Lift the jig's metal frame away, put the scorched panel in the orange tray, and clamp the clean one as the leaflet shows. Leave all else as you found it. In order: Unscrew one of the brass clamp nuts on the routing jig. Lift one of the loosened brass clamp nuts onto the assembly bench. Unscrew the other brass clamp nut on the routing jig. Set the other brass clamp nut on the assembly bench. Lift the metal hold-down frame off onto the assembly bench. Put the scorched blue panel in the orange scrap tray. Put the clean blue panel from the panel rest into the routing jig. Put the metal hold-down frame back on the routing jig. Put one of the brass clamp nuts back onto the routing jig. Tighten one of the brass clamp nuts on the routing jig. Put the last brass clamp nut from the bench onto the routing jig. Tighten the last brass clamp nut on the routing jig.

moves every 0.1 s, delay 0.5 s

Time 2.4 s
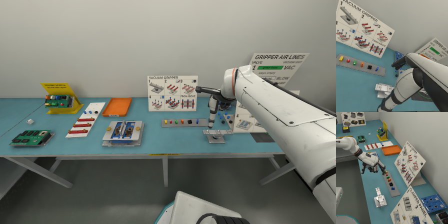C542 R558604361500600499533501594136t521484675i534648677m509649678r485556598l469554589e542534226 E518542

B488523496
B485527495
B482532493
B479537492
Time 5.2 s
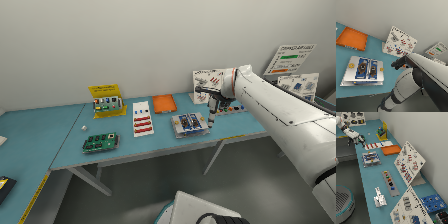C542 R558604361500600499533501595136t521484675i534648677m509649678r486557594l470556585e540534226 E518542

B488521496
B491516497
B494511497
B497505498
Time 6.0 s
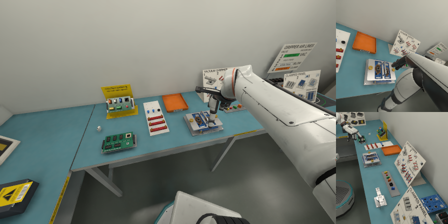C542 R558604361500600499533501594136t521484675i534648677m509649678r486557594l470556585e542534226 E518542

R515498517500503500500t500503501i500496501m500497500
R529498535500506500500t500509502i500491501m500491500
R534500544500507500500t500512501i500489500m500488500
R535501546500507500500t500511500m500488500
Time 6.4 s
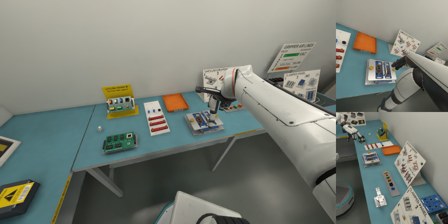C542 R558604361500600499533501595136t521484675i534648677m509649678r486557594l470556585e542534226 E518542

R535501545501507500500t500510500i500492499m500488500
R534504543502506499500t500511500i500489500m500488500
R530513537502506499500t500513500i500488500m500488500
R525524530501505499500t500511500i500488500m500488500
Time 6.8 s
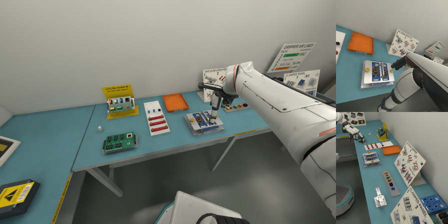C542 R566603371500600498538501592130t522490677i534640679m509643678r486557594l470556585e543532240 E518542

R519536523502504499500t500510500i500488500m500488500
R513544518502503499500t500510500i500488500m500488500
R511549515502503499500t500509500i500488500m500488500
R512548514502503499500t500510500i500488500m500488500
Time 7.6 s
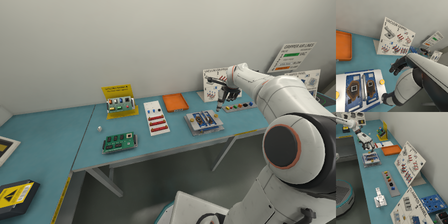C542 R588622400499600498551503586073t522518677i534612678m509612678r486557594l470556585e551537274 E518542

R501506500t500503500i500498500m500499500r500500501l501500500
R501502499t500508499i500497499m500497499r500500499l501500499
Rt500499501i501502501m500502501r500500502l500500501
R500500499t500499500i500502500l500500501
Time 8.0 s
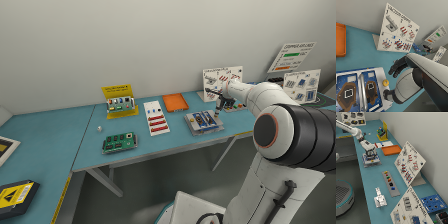C542 R591639404499600498553502585053t522529677i534603678m509603678r486557594l470556585e554540281 E518542

hold
hold
hold
hold
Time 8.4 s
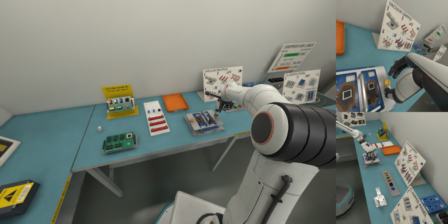C542 R592641404500600498554501584043t522534676i533599677m509599677r486557593l470556584e554540282 E518542

R500498499
R500497498
hold
R501499499
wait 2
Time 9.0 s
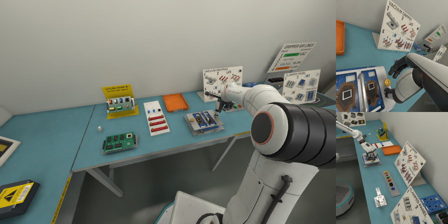C542 R592641404500600499554501584047t522532676i533601678m509600678r486557594l470556585e554540282 E518542

R502501500
R503504502
R503509501
R501512499
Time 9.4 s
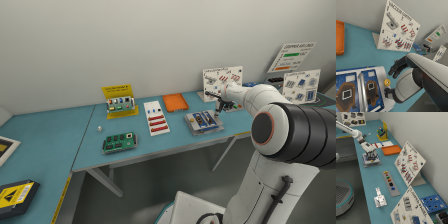C542 R592641404500600499554501584047t522532676i533601678m509600678r486557594l470556585e554540281 E518542

R500512498
R500509499501500500500
hold
hold
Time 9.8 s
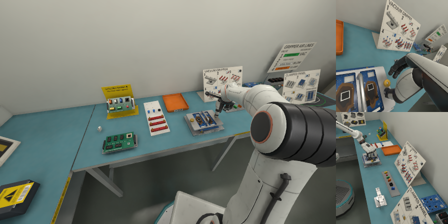C542 R593643405500600499554501584047t522532676i533601678m509600678r486557594l470556585e554541283 E518542

R500499499
Rt500502500i500498500m500497500
Rt500504500i500496500m500495500
hold
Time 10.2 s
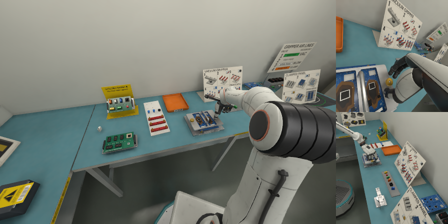C542 R593648405500600499554501584047t522532676i533601678m509600678r486557594l470556585e555541284 E518542

Rt500504500i500496500m500495500
Rt500503500i500496500m500495500
Rt500503500i500496500m500495500
Rt500503500i500496500m500495500
Rt499503500i500496500m500495500
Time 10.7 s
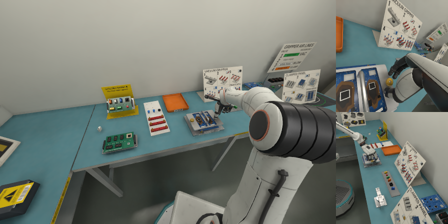C542 R593648405500600499554501584040t522535676i533598678m509596678r486557594l470556585e555541284 E518542

Rt499503500i500496500m500495500
Rt500504500i500496500m500495500
Rt500504500i500496500m500495500
Rt500504500i500496500m500500499
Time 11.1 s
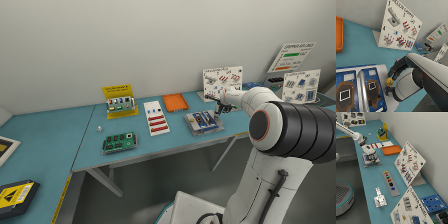C542 R593648405500600499554501584031t522539676i533593678m509590678r486557594l470556585e555541284 E518542

Rt500499500i500499500m500501499
Rt501506498i500498499m500496498r500500499l500500499
Rt501511497i499496498m500492498r500500496l501500496
Rt501512497i499495498
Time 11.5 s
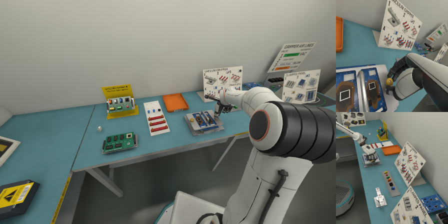C542 R593648405500600499554501584023t521542677i534588678m509585679r486557594l470556585e555541284 E518542

Rr500500496l501501496
Rr500500496l501501496
Rr500500496
Rr500501496l501501497
Rt501512497i499495499m500492497r500501496l500501497
Rt501514497i499494499r500501496l500501497
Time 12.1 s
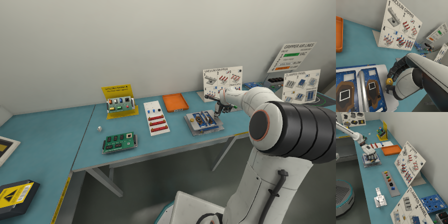C542 R593648405500600499554501584021t522544676i534587677m509585678r486557590l470556581e555541284 E518542

R499499499t501514496r499501496l500501497
R499499499500495500500i499494498r499501497l500501497
R499499499500490500500t501515496i499493498m499491497r499502498
R499499499500488500500t501517495i499492497m499490496r500502498l500501498
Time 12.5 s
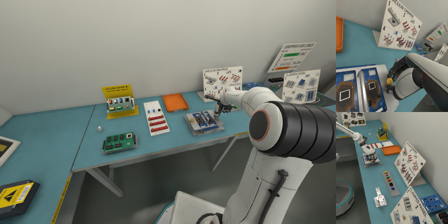C542 R593648405500600499554501584021t522544676i534587677m509585678r486557586l470557577e555541284 E518542

R499499499501488501500t502519494i499491497m499489495
R499499499501486501500t502520494m500488495r500502499
R499499499500483501500i498491497
R499499499500482501500m500489495
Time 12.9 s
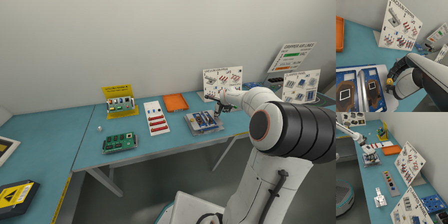C542 R593648405500600499549501587020t522544676i534587678m509585678r486558581l469559573e555541284 E518542

R499499499500481501500
R499499498500480501500
R499500498501478501500
R499500499501476501500
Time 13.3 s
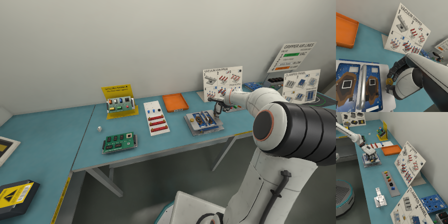C542 R593648405501600499530501595019t522545676i534586677m509585678r486560580l469559572e557541284 E518542

R499499499500481501500t501510498i499496499m500494498
R499499499500491501500t500501500i500501500m500500501
Rt500499500m500501500
Ri500502500m500502500
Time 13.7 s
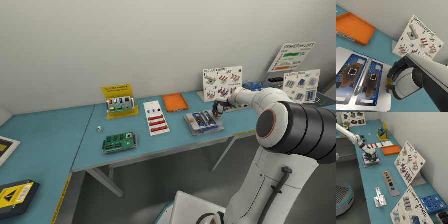C542 R593648405501600499500501600020t522545676i533587677m509585678r486561580l469559572e561543286 E518542

Rt501499499i500502500m500502499
Rt501498499i500503500m500503499
Rt500492500i500509500m500512499r500497504l501498505
Rt500488500i500511500m500516499r500495505l500498505
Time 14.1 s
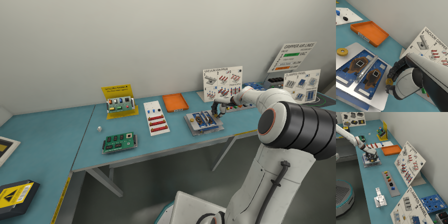C542 R593648406501600500478500598022t521543677i533587678m509585679r486561580l469559572e564545288 E518542

Rt500492500m500511500r500498508l501497508
Rt500497501m500504501r500499505l500499505
Rm500499501r500500504l500500504
Rr500500503l500500502
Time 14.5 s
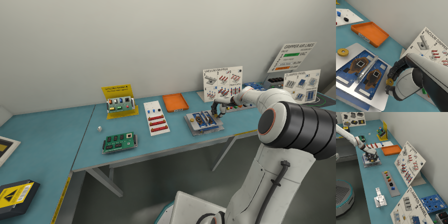C542 R593648406500600500478500598027t522541676i533590677m509589678r486561580l469559572e564545288 E518542

R500496499r500500503l501500502
R500491499r500500503l501500502
R500486499r500500503l501500502
R499484500r500500503l500499502
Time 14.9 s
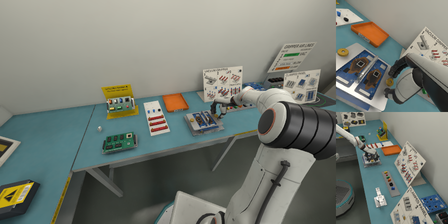C542 R593648406500600500478500598048t521531677i533600678m509602678r486557588l469556580e564545288 E518542

R497487501t500507500i500497501m500494500
R494493503l500499501
R491497505i500496500m500494499
R489498507t500506500i500494500m500494500
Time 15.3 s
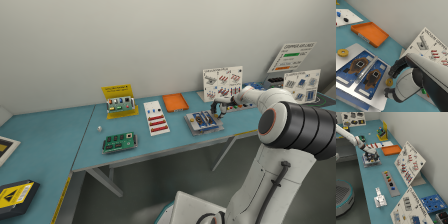C542 R593645406500600500478500598047t521532677i533600678m509601678r486557592l470556583e564544287 E518542

R489499508t500505500i500494500m500495500
R490501507t500505499i500495500m500495500
R492503505t500505500i500494500m500495500
R495504502t500505500i500494500m500495500
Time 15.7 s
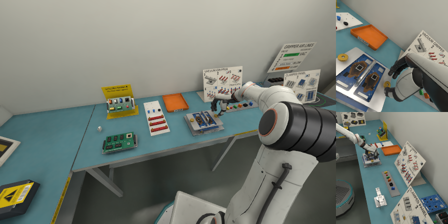C542 R591641407500600500479500598038t522538677i533598678m509596678r486557594l469555585e563544287 E518542

R498505501i500494500m500495500
R499507500t499505500i500494500m500495500
R500509499t499505500i500494500m500495500
R500510499t500505500i500494500m500495500
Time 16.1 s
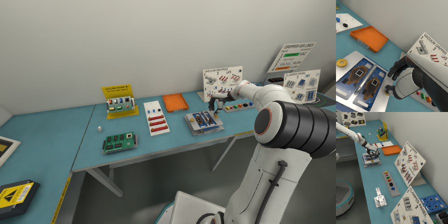C542 R587642411500600499479501598025t522544677i533591678m509590678r486557594l469555585e562545289 E518542

R499508494t500503499i500497499m500498499
R497503485t501510497i499494498m500495498r500501497l501501498
R496499479t500504499i500497499m500498499r500500499l501500500
R498498479t501509498i499495499m500495499r500500497l501501498
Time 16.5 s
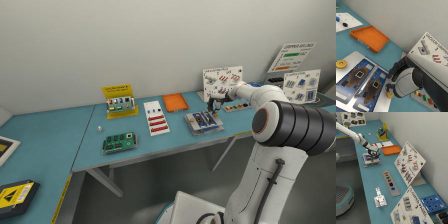C542 R586645411500600500478500598013t521549677i533584678m509583678r486557594l469555585e562546290 E518542

R502500480t501513495i499493498m500494497r500500496l500500496
R507500480t499496501i501503501m500502501r500500501l500500501
R513500483i501503501
R518500488l500500503
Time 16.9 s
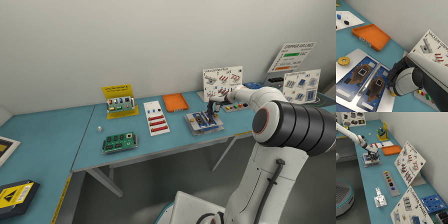C542 R585648407500600500478500598000t522557675i533577677m509578677r486557593l470556584e561544287 E518542

R523500495t500497501l500500501
R526501502m500503502
R524502506m500507504
R522502507m500507504
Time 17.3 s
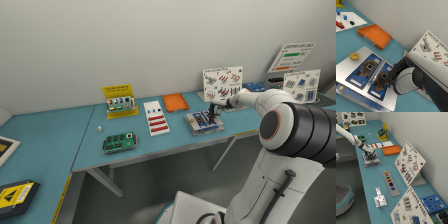C542 R586648399500600500478500598000t522559675i533576677m509577676r486557591l470556583e560541282 E518542

R518501511i500503501m500506503
R513501516i501506502m501500500
R505500520i501507502m500498499
R495500520i502509503
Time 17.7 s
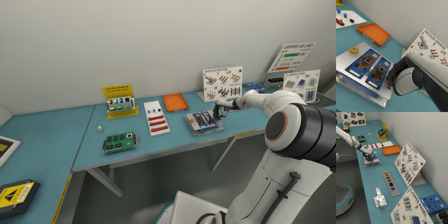C542 R595647398500600500478500598000t521555676i534578678m509574676r486557593l470556585e564542283 E518542

R488500518i502509503
R484499517i502508503
R482499514i501505501
R483498512i500500499
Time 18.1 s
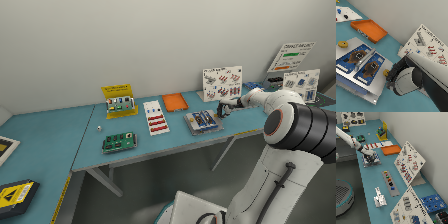C542 R602648403500600500478500598001t521555676i532573676m509581679r486557593l470556585e568547289 E518542

R481499506t504502500i499496499
R479500498t506501500
R479500489t509499501
R483500481t511494503
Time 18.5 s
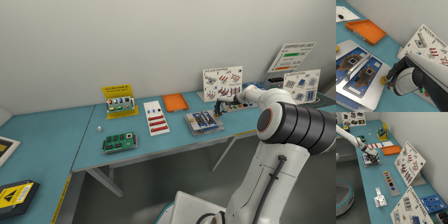C542 R598648411500600499478501598006t519553677i534582679m509579678r486557593l470556585e567549293 E518542

R491500476t507491503
R496500476t502491503
R497499483t498497501
Rt496500500
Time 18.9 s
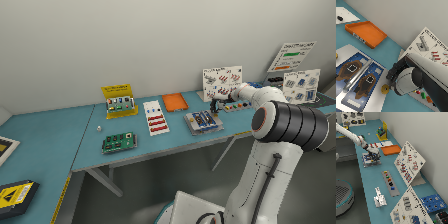C542 R590647413501600500478500598000t516561674i534580679m509579678r486557593l470556585e563547292 E518542

Rt496502499m500496498
Rm500495498
Rm500495498
R502499493m500494498
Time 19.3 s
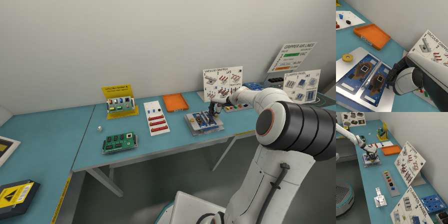C542 R586647404501600501478500598007t526553677i533579679m509582679r486557593l470556585e561543285 E518542

R504499485
R510499482m499493497
R517499485
R521500493
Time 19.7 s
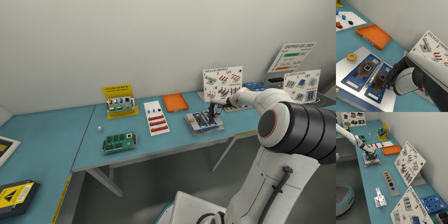C542 R586648403500600500478500598005t522554677i533579679m509581679r486557593l470556585e561543285 E518542

R522501500
R522502504m500504502
R522502506m500506503
R519500509m500506502
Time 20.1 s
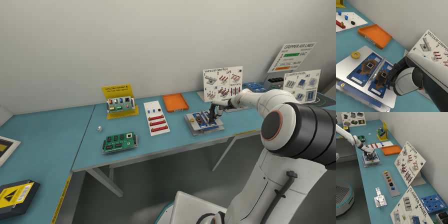C542 R588647398500600500478500598002t522554677i533579679m509575676r486557593l470556585e561541281 E518542

R514500514m500503501
R506500518i502507502
R497500520i502508502
R490500519i502509502
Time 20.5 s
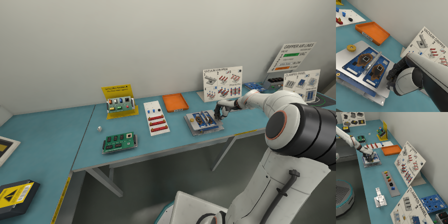C542 R597648398500600500478500598000t522554677i533575677m508575676r486557593l470556585e565543284 E518542

R484501517i502510502
R482500514i502506501
R483499513i501501501
R480499508i500498500
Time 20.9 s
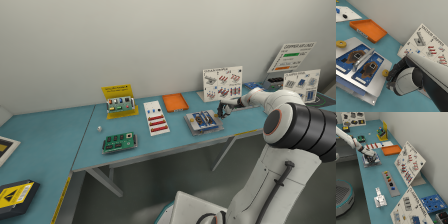C542 R602648404500600500478500598000t521554677i532573676m508579677r486557593l470556585e568547290 E518542

R478500500t506503500i499496500
R478500491i499496499
R482499483t512496502
R489500478t509490503
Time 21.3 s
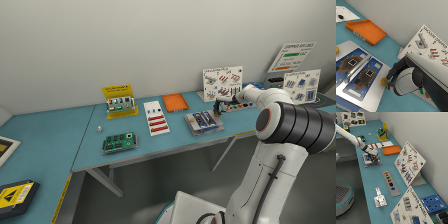C542 R597648412501600499478501598008t517552677i535583679m508579678r486557593l470556585e566549294 E518542

R494501477t504489503
R496499478t500495501
R500499479t496500500
R506499481m500497499
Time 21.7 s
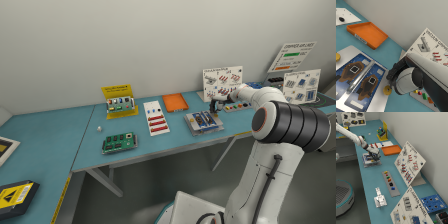C542 R589647411501600500478500598000t521563674i534579678m509580678r486557593l470556585e563546290 E518542

R514499484m500495499
R521499491m500494498
R527499498m499493498
R529501503m499499500
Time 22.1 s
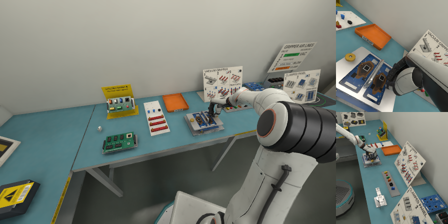C542 R586648402501600501478500598007t526552677i534578678m509582679r486557593l470556585e560542283 E518542

R523503505m500504502
R519502508m500505502
R516500514i500505502m500503501
R510499518i501508503m500502501
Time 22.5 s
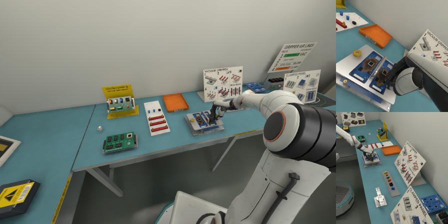C542 R591647398501600501478499597001t522554677i534578678m509574676r486557593l470556585e563541282 E518542

R501500520i501509503
R492500520i502510503
R485500518i502510503
R483499515
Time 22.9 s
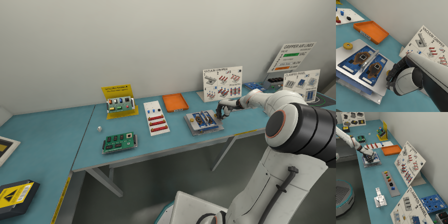C542 R600647400500600500478500598000t522554677i533572676m509577677r486557593l470556585e567545287 E518542

R484499513i500499500
R481499509i500496499
R477500502t504503500
R478500493t508501500i500497499
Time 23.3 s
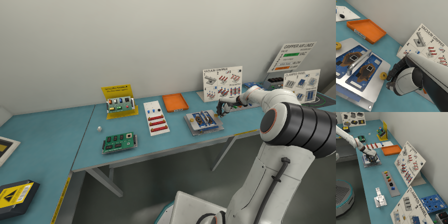C542 R600647408500600499478501598004t522554677i534581679m509578678r486557593l470556585e567548292 E518542

R481500484t512498502
R488500478t511492502
R494501477t505489503
R497499478t500495502
